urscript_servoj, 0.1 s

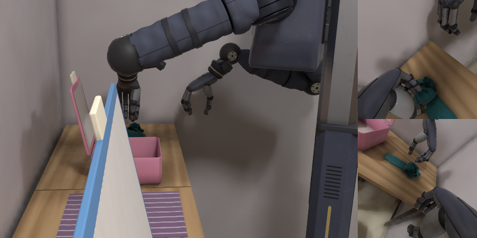R joints -19 24 -11 137 16 -75 6, 348 -179 83, 0 -1 -100, 94 35 -1, 38, tips 15 20 124, 21 73 125, 4 73 125, -12 74 121, -28 76 109. L joints 65 22 -86 87 68 -55 -4, 510 -13 89, -5 15 -99, -36 92 15, 25, tips 15 -27 124, 21 -67 125, 4 -67 125, -12 -67 122, -27 -69 109. Torso joints 736. Base. Camera -138 1306 510, 34 -90 -28, -94 -35 1
servoj([-0.3321, 0.4201, -0.1979, 2.3933, 0.2721, -1.3060, 0.1019]) # right
rq_move(154) # right
set_thumb([0.015, 0.020, 0.124]) # right
set_index([0.021, 0.073, 0.125]) # right
set_middle([0.004, 0.073, 0.125]) # right
set_ring([-0.012, 0.074, 0.121]) # right
set_little([-0.028, 0.076, 0.109]) # right
servoj([1.1285, 0.3902, -1.5065, 1.5255, 1.1870, -0.9566, -0.0625]) # left
rq_move(187) # left
set_thumb([0.015, -0.027, 0.124]) # left
set_index([0.021, -0.067, 0.125]) # left
set_middle([0.004, -0.067, 0.125]) # left
set_ring([-0.012, -0.067, 0.122]) # left
set_little([-0.027, -0.069, 0.109]) # left
set_torso([0.736])
set_base([0.000, 0.000, 0.0000])

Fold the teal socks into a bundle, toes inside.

servoj([-0.3315, 0.4204, -0.1977, 2.3942, 0.2719, -1.3073, 0.1022]) # right
set_middle([0.004, 0.074, 0.125]) # right
servoj([1.0923, 0.4830, -1.4919, 1.6318, 1.1187, -0.9119, 0.0344]) # left
rq_move(188) # left
set_middle([0.004, -0.068, 0.125]) # left
set_little([-0.027, -0.070, 0.109]) # left
